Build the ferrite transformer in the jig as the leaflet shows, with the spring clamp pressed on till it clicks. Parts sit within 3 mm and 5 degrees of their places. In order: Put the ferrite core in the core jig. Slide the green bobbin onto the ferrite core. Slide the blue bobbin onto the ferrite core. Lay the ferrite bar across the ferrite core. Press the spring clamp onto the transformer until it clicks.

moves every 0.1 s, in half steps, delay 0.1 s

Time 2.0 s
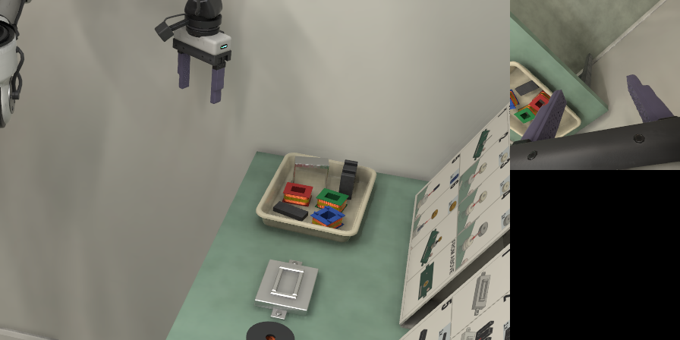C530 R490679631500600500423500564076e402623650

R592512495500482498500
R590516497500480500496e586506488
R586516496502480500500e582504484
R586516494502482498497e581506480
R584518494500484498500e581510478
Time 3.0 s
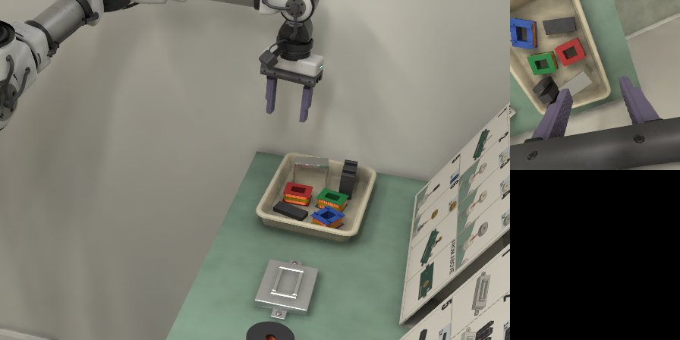C530 R532687629499600499407500537059e443630641

R568518498502486498500e561514464
R564520498500488500496e559516462
R560520500500488498500e555518464
R554522500500488498497e551522465
R550524499500488498500e549518463
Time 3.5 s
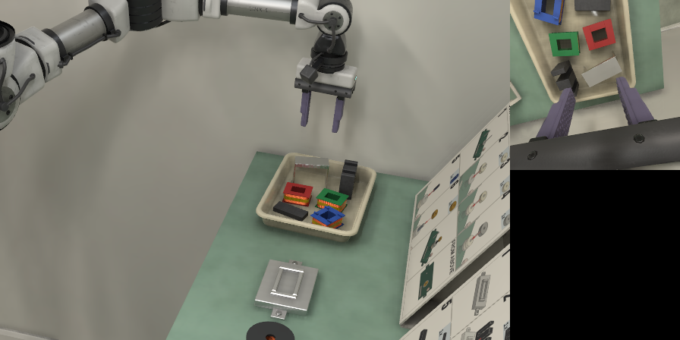C530 R548692629500600500403500526049e458635631

R546524499500488500496e545520461
R540522499
R534520501502496500497
R526520503
R520518503
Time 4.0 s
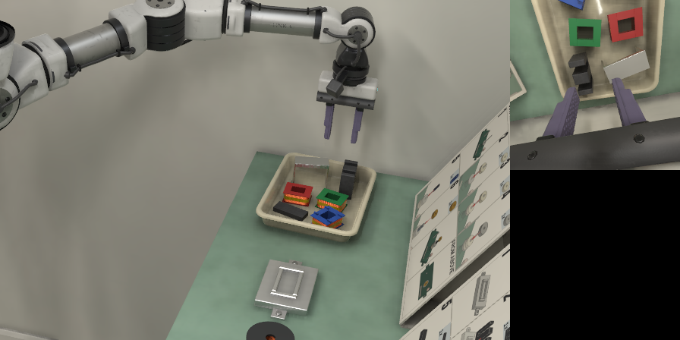C530 R558697629499600500402499520042e468640622

R512512502
R506506500
hold
hold
hold
R504506502
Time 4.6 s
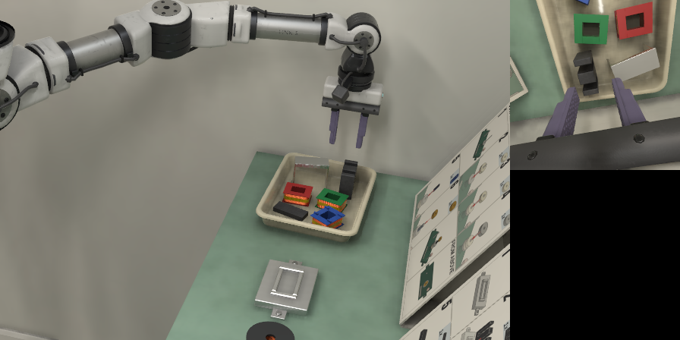C530 R559699629500600500402500520042e469641620

R508514502
R510524502
R510530502500502500500
R510538500
R510542498
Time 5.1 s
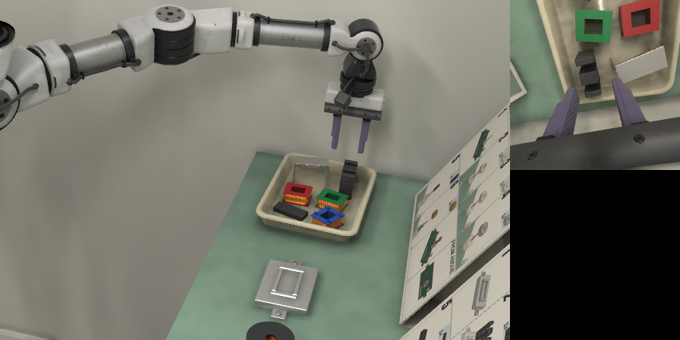C530 R561704630500600500402500521042e472645618

R510544500
R508546500
R506542502
R504538502
R502528502
